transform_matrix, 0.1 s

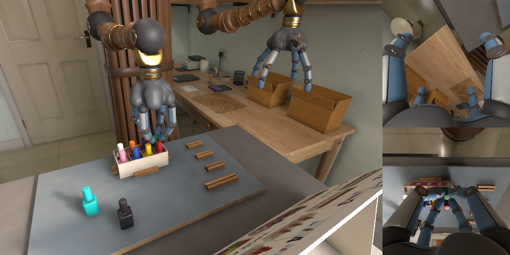R 506 -263 100, 0 0 -100, 82 58 0, 20, tips 0 -19 178, 19 0 178, 0 20 179, -20 0 179. L 599 222 218, 0 -1 -100, 0 -100 1, 195, tips 0 110 179, 110 0 179, 0 -110 179, -110 0 179. Camera 1020 -528 445, -68 54 -49, 61 79 2
right matrix: -0.576 0.817 0.001 0.506 0.817 0.576 -0.004 -0.263 -0.004 -0.002 -1.000 0.100; gripper: 0.020; thumb: 0.000 -0.019 0.178; index: 0.019 0.000 0.178; middle: 0.000 0.020 0.179; ring: -0.020 0.000 0.179
left matrix: 1.000 -0.001 0.003 0.599 -0.001 -1.000 -0.006 0.222 0.003 0.006 -1.000 0.218; gripper: 0.195; thumb: 0.000 0.110 0.179; index: 0.110 0.000 0.179; middle: 0.000 -0.110 0.179; ring: -0.110 0.000 0.179

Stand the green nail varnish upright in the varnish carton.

right matrix: -0.576 0.817 0.001 0.507 0.817 0.576 -0.004 -0.263 -0.004 -0.002 -1.000 0.109; thumb: 0.000 -0.020 0.178; index: 0.019 0.000 0.179; ring: -0.021 0.000 0.179
left matrix: 1.000 -0.001 0.003 0.599 -0.001 -1.000 -0.006 0.222 0.003 0.006 -1.000 0.217
